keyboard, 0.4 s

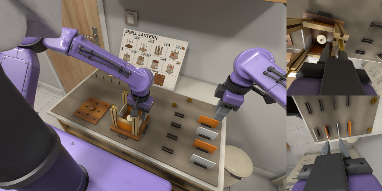R 293 410 326, 0 100 0, 40 0 92, 32. L 3 518 382, 0 100 0, 92 0 -40, 32. Base. Camera 626, 2 71 70, 100 -3 0

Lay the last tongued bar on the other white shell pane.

L> a2 r71 w1
